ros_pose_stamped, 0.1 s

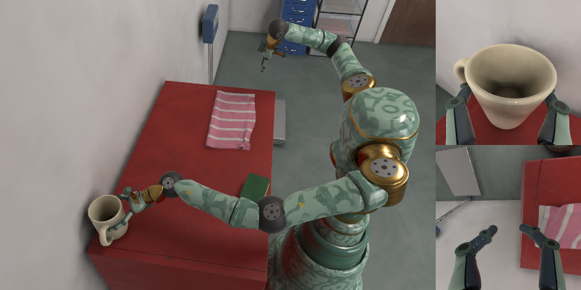R 354 -396 993, 21 -15 -97, 2 99 -15, 26, tips 0 -19 96, 0 18 97. L 692 296 965, 84 43 -33, 46 -89 0, 71, tips 0 42 97, 0 -40 97. Camera 369 668 1660, 10 -68 -73, -99 -15 1
right_pose: {position: {x: 0.3542, y: -0.3956, z: 0.9927}, orientation: {x: 0.000, y: 0.992, z: -0.076, w: 0.104}}
right_gripper: {position: 0.0262}
right_thumb: {thumb_x: 0.0000, thumb_y: -0.0187, thumb_z: 0.0963}
right_index: {index_x: 0.0000, index_y: 0.0184, index_z: 0.0966}
left_pose: {position: {x: 0.6920, y: 0.2955, z: 0.9645}, orientation: {x: -0.791, y: -0.193, z: -0.564, w: 0.137}}
left_gripper: {position: 0.0706}
left_thumb: {thumb_x: 0.0000, thumb_y: 0.0419, thumb_z: 0.0974}
left_index: {index_x: 0.0000, index_y: -0.0396, index_z: 0.0970}

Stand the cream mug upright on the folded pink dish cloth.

right_pose: {position: {x: 0.3549, y: -0.3954, z: 0.9924}, orientation: {x: 0.000, y: 0.992, z: -0.076, w: 0.104}}
right_gripper: {position: 0.0263}
right_thumb: {thumb_x: 0.0000, thumb_y: -0.0188, thumb_z: 0.0963}
right_index: {index_x: 0.0000, index_y: 0.0192, index_z: 0.0971}
left_pose: {position: {x: 0.6902, y: 0.2953, z: 0.9804}, orientation: {x: -0.791, y: -0.193, z: -0.564, w: 0.137}}
left_gripper: {position: 0.0556}
left_thumb: {thumb_x: 0.0000, thumb_y: 0.0013, thumb_z: 0.0909}
left_index: {index_x: 0.0000, index_y: 0.0161, index_z: 0.0740}
